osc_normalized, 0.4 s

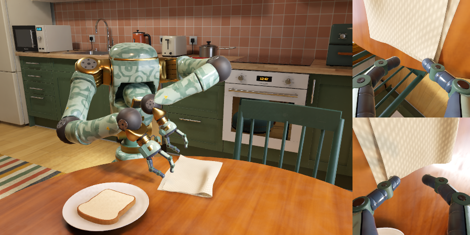R 525 2 46, 34 49 -80, 45 66 60, 20, tips 0 -16 97, 0 15 97. L 372 96 45, 34 49 -80, -45 -67 -59, 21, tips 0 16 97, 0 -16 97. Camera 1219 -196 417, -91 29 -29, 31 95 0

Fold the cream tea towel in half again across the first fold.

[0.017, 0.032, 0.218, -0.178, 0.130, 0.000, 0.50, 0.000, 0.000, 0.000, 0.000, 0.000, 0.000, 0.015, 0.032, 0.212, -0.158, 0.104, -0.002, 0.50, 0.000, 0.000, 0.000, 0.000, 0.000, 0.000]
